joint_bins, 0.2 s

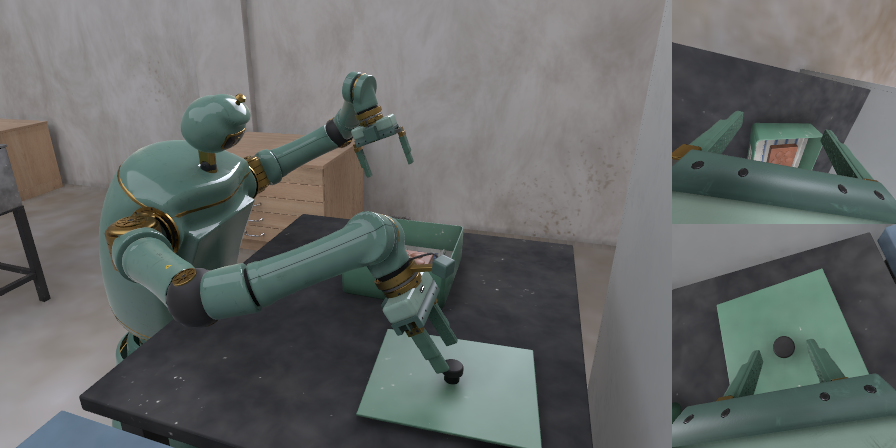R joints 116 39 -72 66 -142 95 2, 798 -323 65, 55 -4 -84, -7 -100 0, 62. L joints 135 49 -69 104 149 -139 16, 578 247 192, 37 -2 -93, 93 -6 37, 109. Torso joints 84. Base. Camera 856 -975 546, -31 87 -38, 95 32 -3

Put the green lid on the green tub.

126 127 129 124 129 124 126 144 128 128 128 128 128 128 128 252 128 128 128 128
